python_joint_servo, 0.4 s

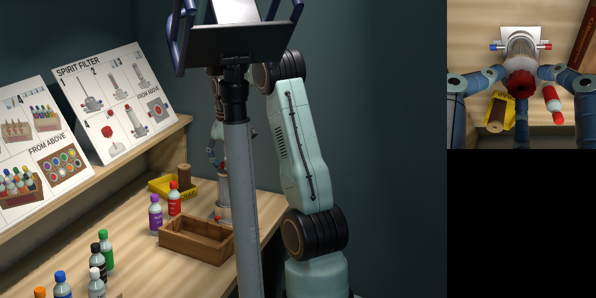R joints 9 13 94 2 64 -103, 464 -68 182, -1 1 -100, -6 100 1, 44, tips 0 -30 147, 25 15 147, -26 15 147. Torso joints 230. Base. Camera -851 728 871, 79 -47 -38, -52 -86 -1
arm.servo_j([0.151, 0.229, 1.637, 0.033, 1.116, -1.793])
arm.gripper.move(0.044)
arm.move_thumb(0.000, -0.030, 0.147)
arm.move_index(0.025, 0.015, 0.147)
arm.move_middle(-0.026, 0.015, 0.147)
torso.move(0.230)
base.move(0.000, 0.000, 0.000)

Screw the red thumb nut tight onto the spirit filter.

arm.servo_j([0.152, 0.229, 1.638, 0.034, 1.115, -2.671])
arm.gripper.move(0.032)
arm.move_thumb(0.000, -0.024, 0.147)
arm.move_index(0.020, 0.012, 0.147)
arm.move_middle(-0.021, 0.012, 0.147)
